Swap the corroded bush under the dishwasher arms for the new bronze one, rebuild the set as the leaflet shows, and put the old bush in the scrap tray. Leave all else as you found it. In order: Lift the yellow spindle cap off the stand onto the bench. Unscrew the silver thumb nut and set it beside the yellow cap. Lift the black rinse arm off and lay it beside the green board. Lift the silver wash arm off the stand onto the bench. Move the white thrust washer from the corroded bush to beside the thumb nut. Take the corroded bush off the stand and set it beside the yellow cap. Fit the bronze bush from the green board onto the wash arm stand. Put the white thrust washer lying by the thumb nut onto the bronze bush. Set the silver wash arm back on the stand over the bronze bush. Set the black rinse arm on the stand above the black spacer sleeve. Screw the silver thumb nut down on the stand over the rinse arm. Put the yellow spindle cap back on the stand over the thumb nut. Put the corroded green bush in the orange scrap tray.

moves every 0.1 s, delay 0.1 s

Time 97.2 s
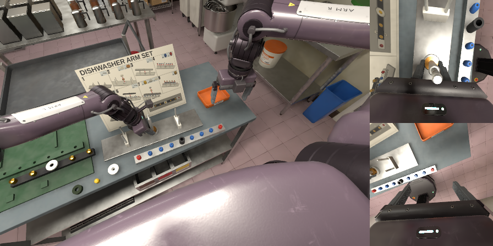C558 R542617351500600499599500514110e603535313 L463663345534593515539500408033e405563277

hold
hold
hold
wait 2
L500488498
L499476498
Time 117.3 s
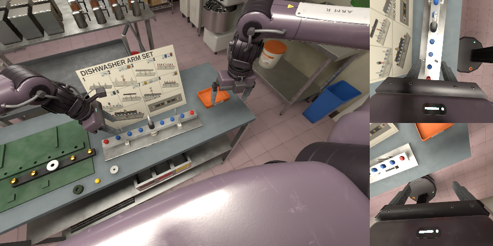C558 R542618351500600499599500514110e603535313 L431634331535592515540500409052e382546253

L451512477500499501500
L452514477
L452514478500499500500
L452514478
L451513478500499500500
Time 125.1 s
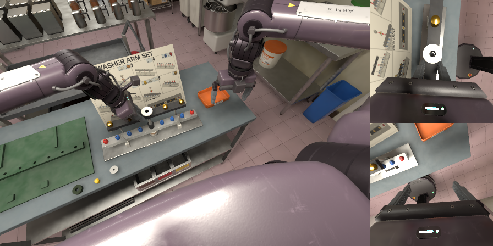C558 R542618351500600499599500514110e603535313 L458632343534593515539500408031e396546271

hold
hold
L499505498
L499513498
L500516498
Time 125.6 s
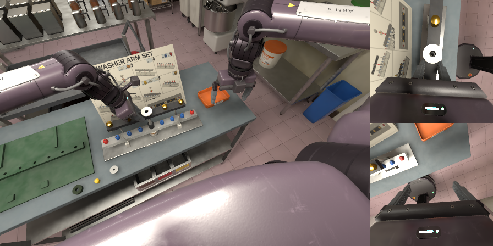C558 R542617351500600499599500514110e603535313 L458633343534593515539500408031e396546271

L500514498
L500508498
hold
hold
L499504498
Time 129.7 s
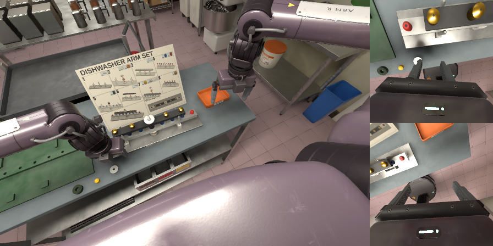C558 R542617351500600499599500514110e603535313 L436652308502599510597495523046e383555255

L487511489496482500500
L487510489496482500500
L488509490496482500500
L489510490496483500500
L491508491497487500500
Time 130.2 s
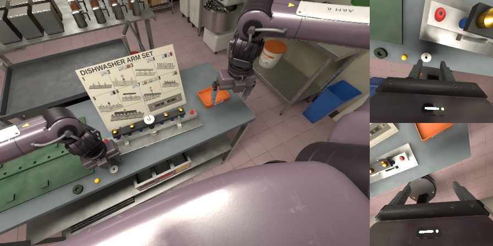C558 R542617351500600499599500514110e603535313 L429658303500600503583498555046e382559252

L493505493498491500500
L497502496
L499500498500499500500
hold
hold
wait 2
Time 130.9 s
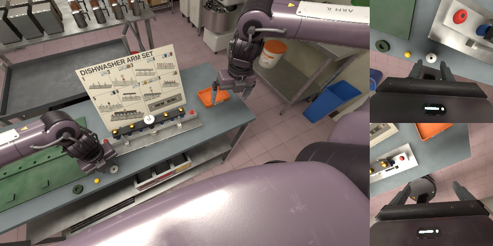C558 R542617351500600499599500514110e603535313 L427660300500600500576500565046e381561250

L501500499
L501500500
hold
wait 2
L499512497
L499524497
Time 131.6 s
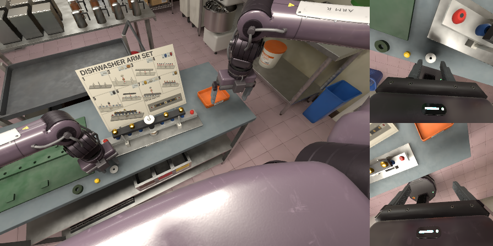C558 R542617351500600499599500514110e603535313 L427660301500600500576500564046e381561250

L499526497
L499521498
L500512498
L500504499
hold
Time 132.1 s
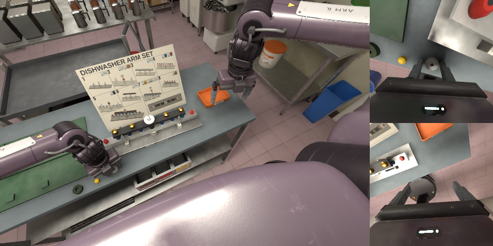C558 R542617351500600499599500514110e603535313 L427671300500600500576500564046e383566251

L500499499500500500460
L500499499500500500460
L500499499500500500460
L500500499500500500460
L500500499500500500469
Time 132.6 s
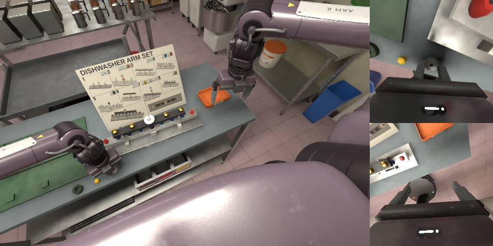C558 R542617351500600499599500514110e603535313 L427672300500600500576500564031e383566251

hold
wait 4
L500489499501497500500
L501478500501494500500e498489500
L503469502500489500500
L505465505499484500500
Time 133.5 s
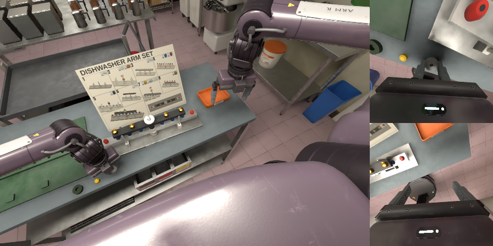C558 R542618351500600499599500514110e603535313 L427667300500600501573500568031e382564251

L507466508499482500500
L509469511500481500500e505485513
L512472513500481500500e507478517
L514475514500482500500e510475520
L515478516500481500500e513474522
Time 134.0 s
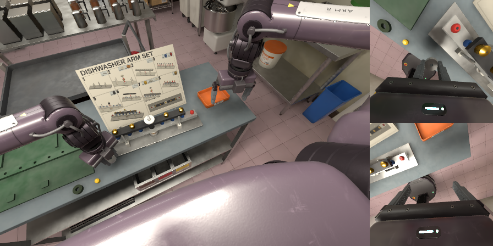C558 R542618351500600499599500514110e603535313 L431650306500600500546500589031e384556255

L515479518500481500500e518476523
L516480519500481500500e518476522
L517483519500481500500e521478522
L518484520500482500500e522483521
L518485521500482500500e522485519
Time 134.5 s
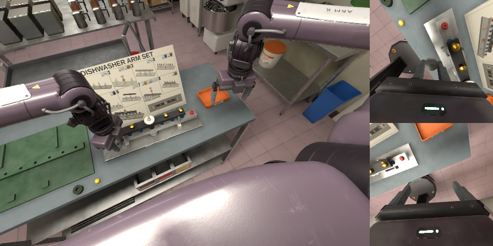C558 R542618351500600499599500514110e603535313 L440639316500600500511500599031e392542267

L518485522500481500500e523490519
L519486523500481500500e525492519
L520488523501481500500e527490518
L519488523501482500500e527494517
L519487523501482500500e527497516
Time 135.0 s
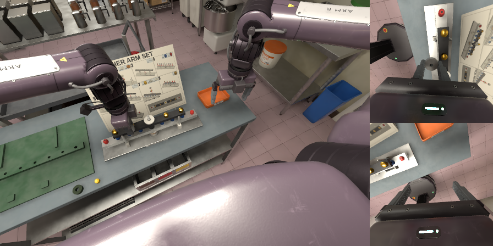C558 R542618351500600499599500514110e603535313 L451631329500600500475500597031e406535277

L520488522500481500500e530494515
L519491522500481500500e532497515
L518495521501483500500
L514506515501486499500
L507515509501490499500
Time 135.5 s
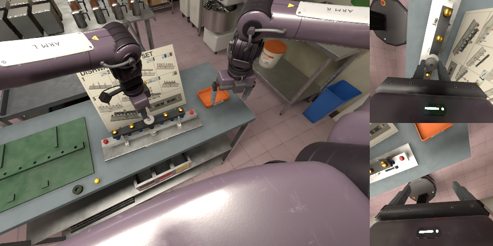C558 R542618351500600499599500514110e603535313 L462626343500600500443500582031e421534285

L502517503
L500513499500499500500
L500506498
L499504498
hold
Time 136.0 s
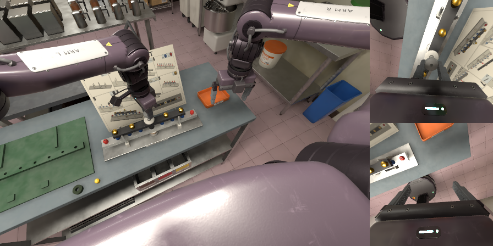C558 R542618351500600500599500514110e603535314 L464633346500600500435500576031e424539287

hold
L499502497
L499500497
L500500496
hold
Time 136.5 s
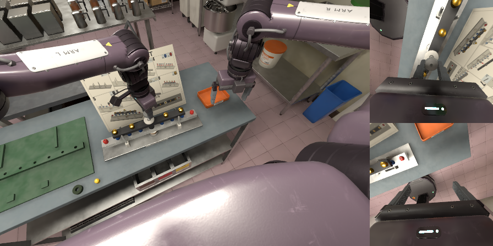C558 R542618351500600499599500514110e602535313 L464632346500600500435500576031e424539287

L500502496
L499503498
L499504498
hold
hold
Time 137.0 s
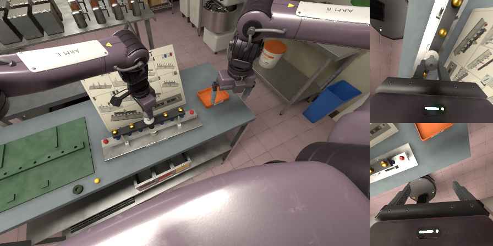C558 R542618351500600500599500514110e603535314 L464633346500600500435500576031e424539288

L498502497
L498500497
L497499496
L497500496
L499501498
